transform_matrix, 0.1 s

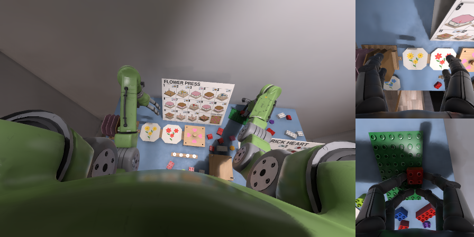R 533 -446 804, 0 0 -100, 92 -38 0, 32, tips 19 -23 146, 18 25 146, -18 9 141, -18 -8 141. L 401 224 981, 0 0 -100, 0 -100 0, 126, tips 18 74 147, 18 -74 147, -18 -74 147, -18 74 147. Base. Camera 93 5 1577, 41 4 -91, 11 -99 0
right matrix: 0.381 0.924 0.001 0.533 0.924 -0.381 0.002 -0.446 0.002 0.000 -1.000 0.804; gripper: 0.032; thumb: 0.019 -0.023 0.146; index: 0.018 0.025 0.146; middle: -0.018 0.009 0.141; ring: -0.018 -0.008 0.141
left matrix: 1.000 -0.001 -0.001 0.401 -0.001 -1.000 0.002 0.224 -0.001 -0.002 -1.000 0.981; gripper: 0.126; thumb: 0.018 0.074 0.147; index: 0.018 -0.074 0.147; middle: -0.018 -0.074 0.147; ring: -0.018 0.074 0.147
base: 0.000 0.000 0.000

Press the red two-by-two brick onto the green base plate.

right matrix: 0.381 0.925 0.001 0.533 0.925 -0.381 0.001 -0.446 0.001 0.001 -1.000 0.804; gripper: 0.061; thumb: 0.019 -0.042 0.147; index: 0.018 0.040 0.147; middle: -0.018 0.034 0.146; ring: -0.018 -0.033 0.146
left matrix: 1.000 -0.001 0.000 0.401 -0.001 -1.000 0.001 0.224 0.000 -0.001 -1.000 0.981
